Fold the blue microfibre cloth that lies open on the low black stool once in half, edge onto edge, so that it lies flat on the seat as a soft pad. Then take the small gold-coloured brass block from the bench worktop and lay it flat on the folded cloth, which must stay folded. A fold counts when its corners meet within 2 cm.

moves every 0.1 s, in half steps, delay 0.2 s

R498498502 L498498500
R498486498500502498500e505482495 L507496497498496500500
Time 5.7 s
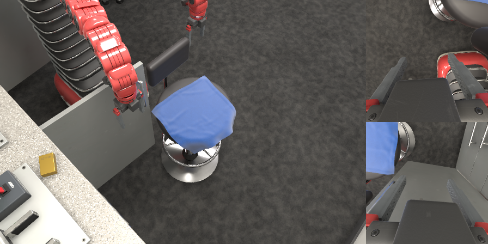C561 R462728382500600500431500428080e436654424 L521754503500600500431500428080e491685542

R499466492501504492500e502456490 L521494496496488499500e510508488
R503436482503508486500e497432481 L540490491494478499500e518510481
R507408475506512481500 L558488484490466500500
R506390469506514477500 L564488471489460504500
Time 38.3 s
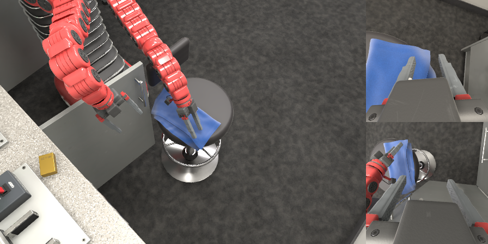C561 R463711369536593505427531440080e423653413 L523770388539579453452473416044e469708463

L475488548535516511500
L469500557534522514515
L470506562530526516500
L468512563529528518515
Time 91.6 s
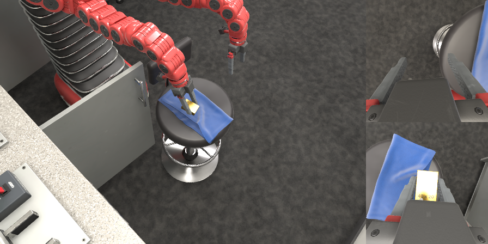C561 R517747405534592481453500412040e454685447 L567755464514598489437500422080e513683494

R524564555502490502500
R523560553500492500500
R521560551500492500500
R519556550500490500500
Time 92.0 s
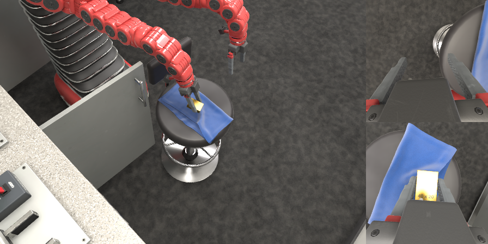C561 R523761415533593485458500409040e458691453 L567755464514598489437500422080e513683494

R515548541
R512536533502494500500
R503518519
hold
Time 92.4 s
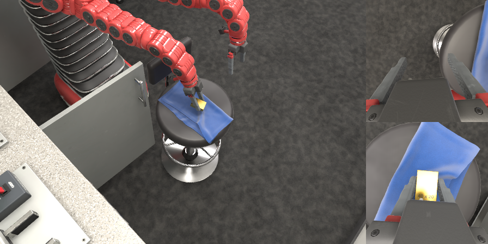C561 R527771424533593486463499407040e460696457 L567755464514598489437500422080e513683494

hold
R496494499
L496496501
hold
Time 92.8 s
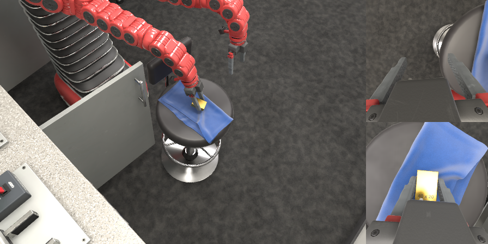C561 R528773425533593487464500407040e461696457 L567755464514598489437500422080e513683494

hold
R496498501
R498504502
R496514501
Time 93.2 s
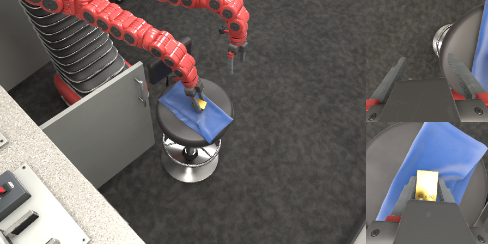C561 R528773425533593487464500407040e462696457 L567755464514598489437500422080e513683494

R496518501
R494522501
R498520502
R498516502
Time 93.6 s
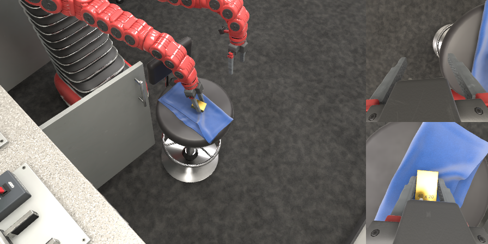C561 R527777425533593487463500407040e462697456 L567755464514598489437500422080e513683494

R496510499
hold
hold
R495498503
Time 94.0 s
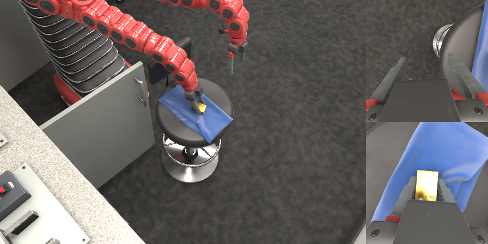C561 R528780425534593487463500407040e462699455 L567755464514598489437500422080e513683494

hold
hold
hold
R494498501500500500518
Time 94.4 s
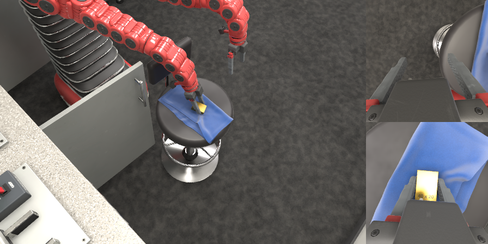C561 R528781425534593487463500407040e462699454 L567755464514598489437500422080e513683494

hold
hold
hold
R496494501
R494480501
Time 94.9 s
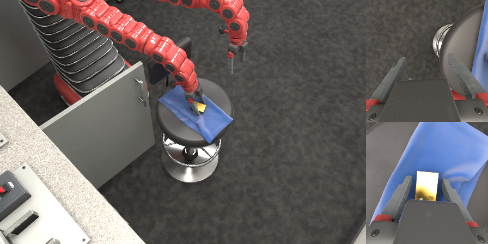C561 R528781425534593487463500407058e462699454 L567755464514598489437500422080e513683494

R493462503500500500505
R493436505
R493418503500500500512e501452518
R496406501
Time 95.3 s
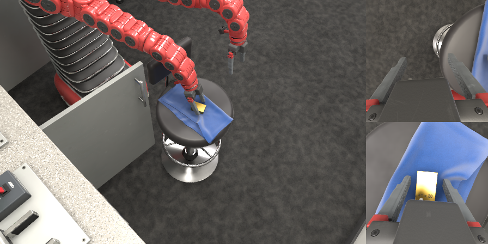C561 R528777425533593487464500407063e462698455 L567755464514598489437500422080e513683494

R496408501500500502506
R498420502
R498440500
R498462500
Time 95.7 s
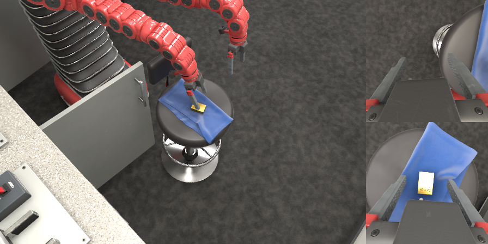C561 R527762425534593487464500407080e461689459 L567755464514598489437500422080e513683494

hold
hold
hold
R498498500
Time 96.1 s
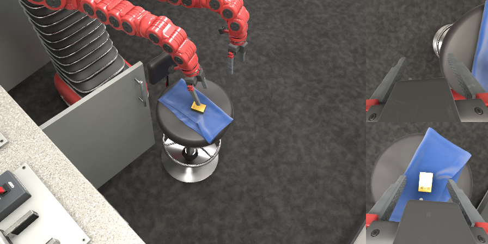C561 R528756425533593487464500407080e462686460 L567755464514598489437500422080e513683494

hold
hold
hold
hold
hold
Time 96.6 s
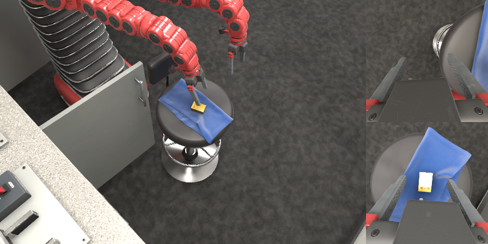C561 R528756425533593487464500407080e462685459 L567755464514598489437500422080e513683494

hold
hold
hold
hold
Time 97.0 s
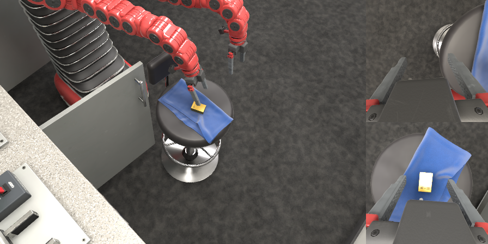C561 R528756425533593487464500407080e462685459 L567755464514598489437500422080e513683494

hold
hold
hold
hold
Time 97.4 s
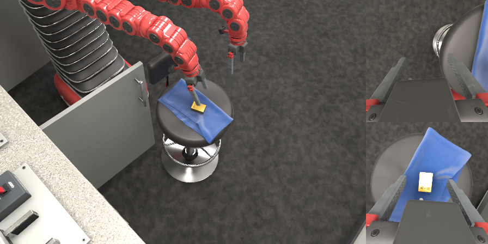C561 R528756425533593487464500407080e462685459 L567755464514598489437500422080e513683494

done
